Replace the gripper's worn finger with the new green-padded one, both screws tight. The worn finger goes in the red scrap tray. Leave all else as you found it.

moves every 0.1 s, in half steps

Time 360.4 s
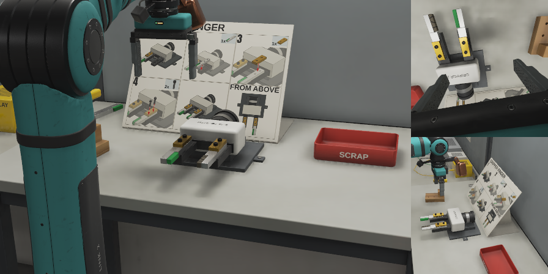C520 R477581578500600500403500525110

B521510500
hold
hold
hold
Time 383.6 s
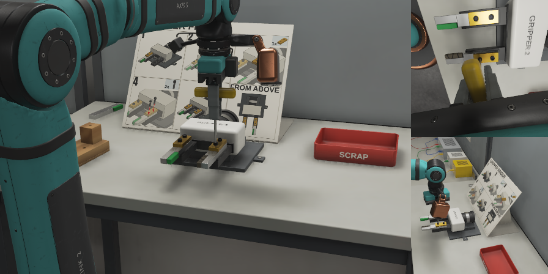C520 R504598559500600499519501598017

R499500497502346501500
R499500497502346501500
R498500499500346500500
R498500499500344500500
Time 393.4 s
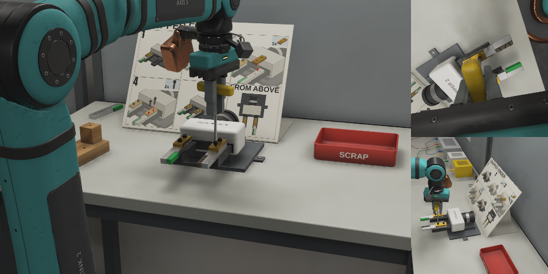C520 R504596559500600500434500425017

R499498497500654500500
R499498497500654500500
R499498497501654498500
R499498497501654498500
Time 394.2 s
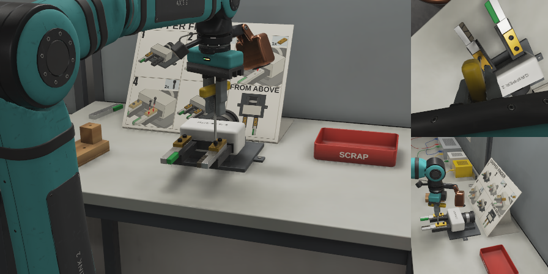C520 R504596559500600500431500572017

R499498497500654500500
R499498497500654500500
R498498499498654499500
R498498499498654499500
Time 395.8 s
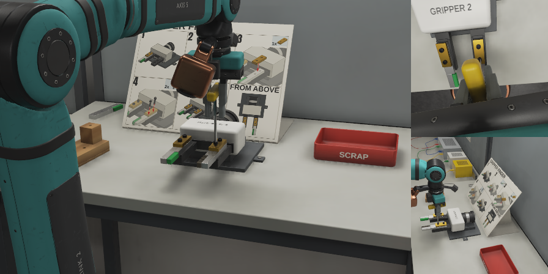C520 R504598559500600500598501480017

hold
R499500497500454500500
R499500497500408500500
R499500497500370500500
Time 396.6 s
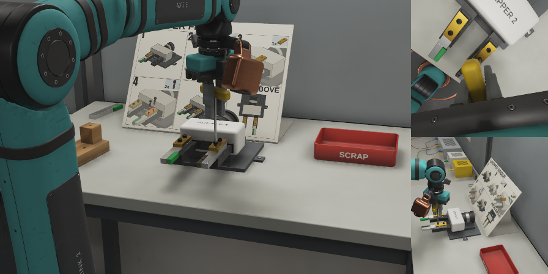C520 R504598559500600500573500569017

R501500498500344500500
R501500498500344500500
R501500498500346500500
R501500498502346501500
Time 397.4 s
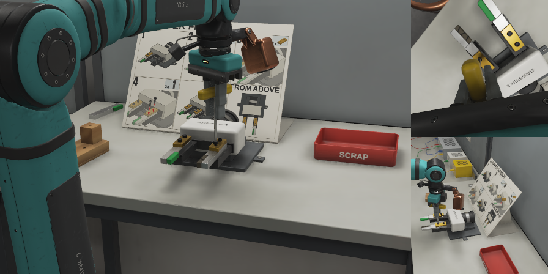C520 R504598559500600500426500567017

R500500500502346501500
R498500499502346501500
R498500499502346501500
R498500499502346501500
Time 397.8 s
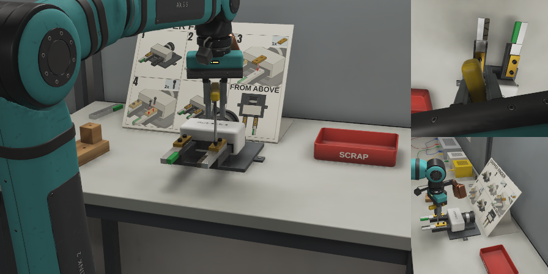C520 R504598559500600500400500491017

R498500499500344500500
R500500500499344502500
R498500499499344502500
R498500499499346502500
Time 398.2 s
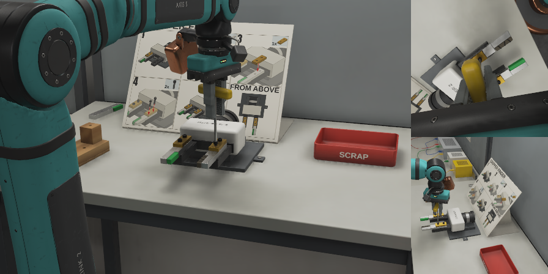C520 R504598559500600500439500421017

R498500499502346501500
R499500497502346501500
R499498497500352500500
R499492497500390500500
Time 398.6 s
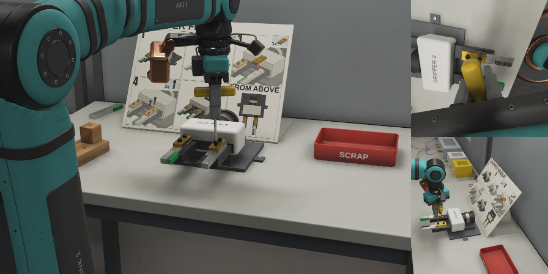C520 R504598559500600501516501401017

R499486497
hold
hold
hold
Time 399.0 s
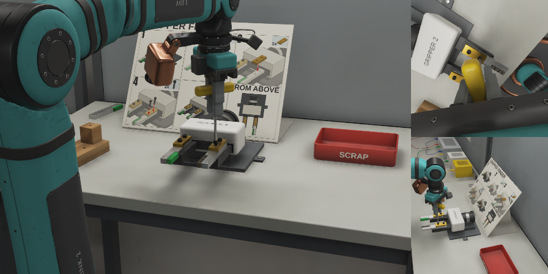C520 R504597559500600500542500409017

hold
hold
R500496500500546500500
R500496500500592500500
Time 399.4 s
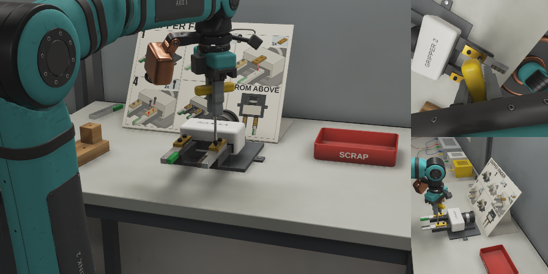C520 R504596559500600500534500406017

R501496503500632500500
R501496503500646500500
R501496503500650500500
R501496503500652500500
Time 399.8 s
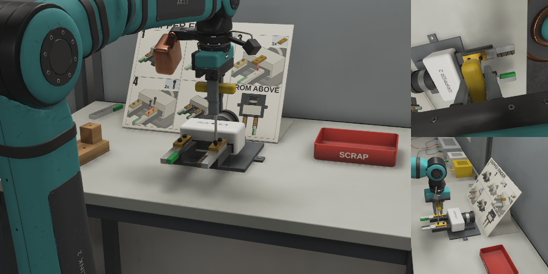C520 R504596560500600500459500409017

R501496504500654500500
R503496505501654498500
R502496507501654498500
R502498507501654498500
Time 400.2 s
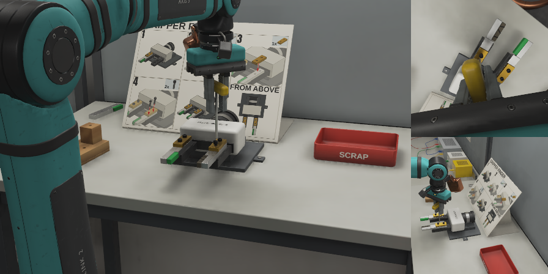C520 R504596561500600500405500468017

R502498507501654498500
R502500507500654500500
R504498508500654500500
R503500509500654500500
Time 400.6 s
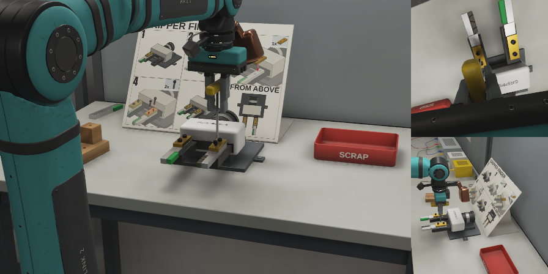C520 R505596562499600500412500548017

R503500509501654498500
R501500509501654498500
R502498507501654498500
R500498506500654500500
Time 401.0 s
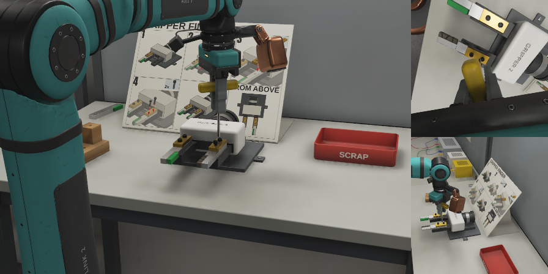C520 R505596564500600500476500597017

R500500506500656500500
R500500506500656500500
R500500506500654500500
R501500504499654502500
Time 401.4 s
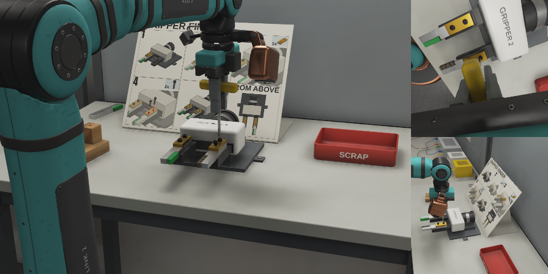C520 R506597565500600501556499583017

R501502503499654502500
R499502502499648502500
R500508500500608500500
R498512499500564500500
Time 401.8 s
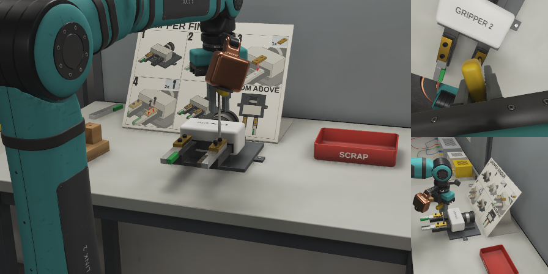C520 R506598565500600500597500526017

hold
R499506497
hold
hold
hold
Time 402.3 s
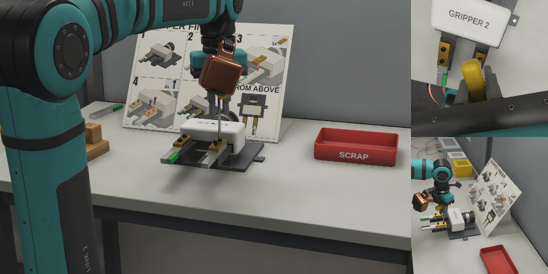C520 R506599565500600500598500519017

R500500500500454500500
R500500500500408500500
R500500500500368500500
R498500499500354500500
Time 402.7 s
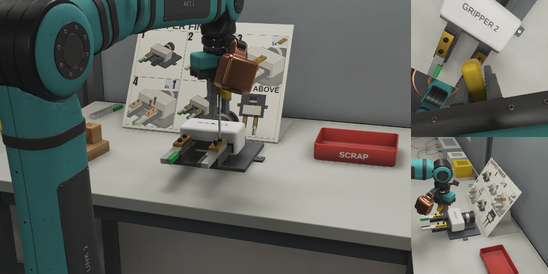C520 R506599565500600500586500552017

R499500497500348500500
R499500497501346498500
R499500497502346501500
R499500497502344501500
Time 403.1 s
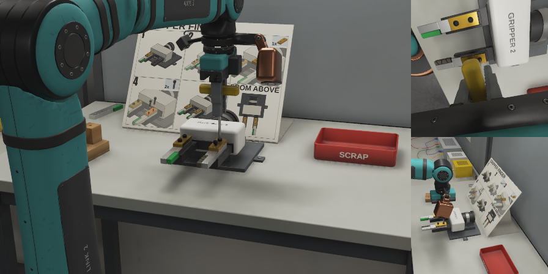C520 R506599565500600499531501595017

R501500498502344501500
R500500500502344501500
R500500500502346501500
R500500500502346501500
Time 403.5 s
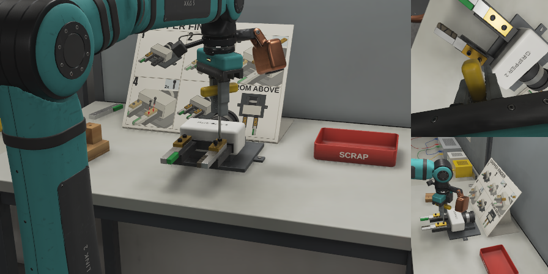C520 R506599565500600499442500581017

R500500500502346501500
R500500500502346501500
R500500500502346501500
R500500500502346501500
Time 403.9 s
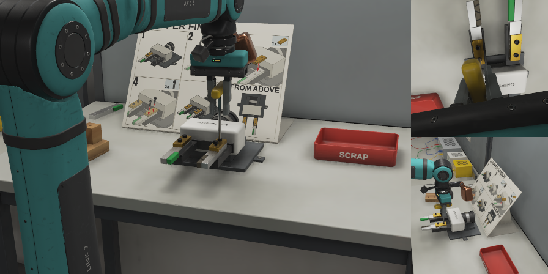C520 R506599566500600499401500513017

R498500499502346501500
R498500499502344501500
R498500499502344501500
R498500499502344501500
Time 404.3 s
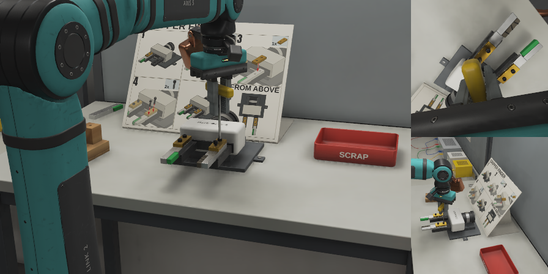C520 R506599566500600500424500436017

R498500499499346502500
R498500499499346502500
R498500499500346500500
R498498499500354500500
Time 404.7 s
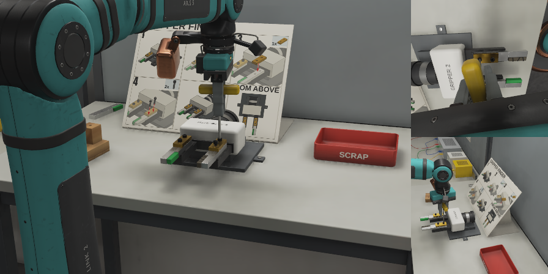C520 R506599566500600500495500400017

R498492499500392500500
R498486499500436500500
hold
R499486497
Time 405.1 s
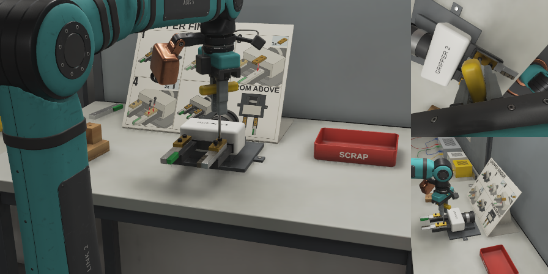C520 R506598566500600499540499408017

hold
hold
hold
R500496500500546500500
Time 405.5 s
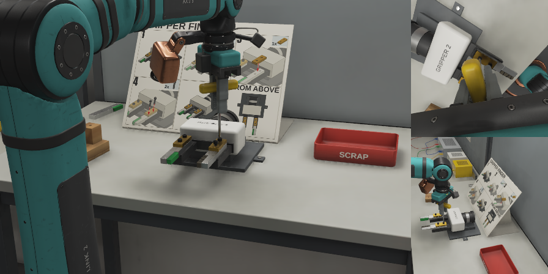C520 R506597566500600500542500409017

R500498500500592500500
R500498500500630500500
R501498498500646500500
R501498498502650501500
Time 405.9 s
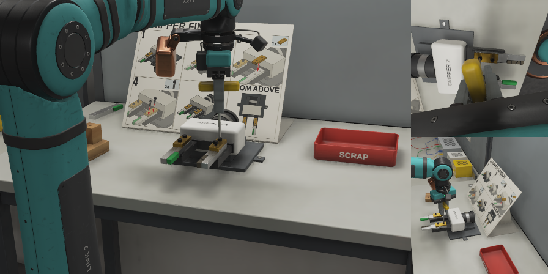C520 R506597566500600499488499401017

R501498498502652501500
R499498497502654501500
R499496497500654500500
R499496497500654500500
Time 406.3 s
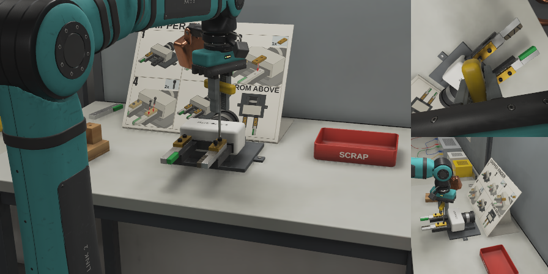C520 R506597566499600500419499441017

R499496497501654498500
R499498497501654498500
R499498497501654498500
R499498497500652500500
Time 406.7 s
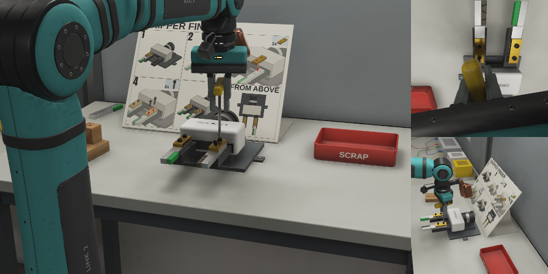C520 R506597566500600500402500520017

R499498497500652500500
R499498497500654500500
R499498497498654499500
R499498497498654499500
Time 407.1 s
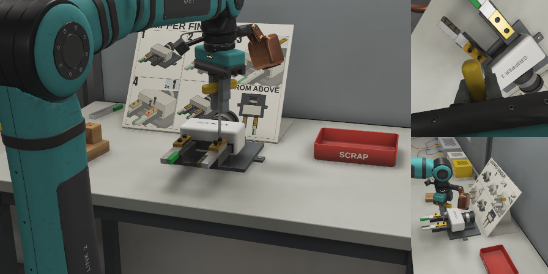C520 R506597566500600501448499585017

R497498497498654499500
R496496499500654500500
R496496499500654500500
R498496499500654500500
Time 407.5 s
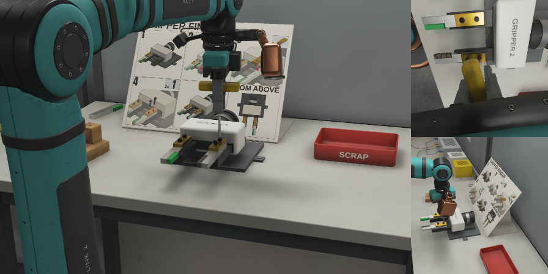C520 R506597565500600500527500596017

R498498499500654500500
R501498498500654500500
R499498497499652502500
R499498497499652502500
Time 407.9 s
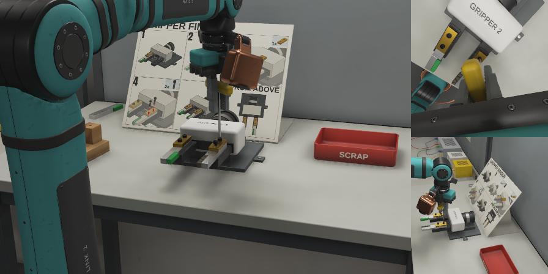C520 R506597566500600500589499545017

R498498499499646502500
R500504500500608500500
R500510500500564500500
R501512498
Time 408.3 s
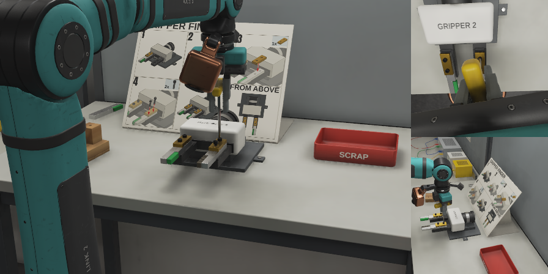C520 R506598566500600500599500483017

hold
hold
hold
hold
R498500499500454500500
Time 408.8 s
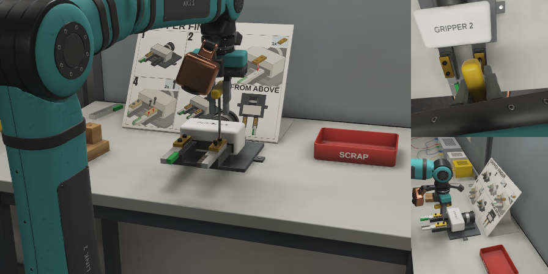C520 R506599566500600500598500479017

R498500499500408500500
R499500497500368500500
R499500497500352500500
R499500497502348501500
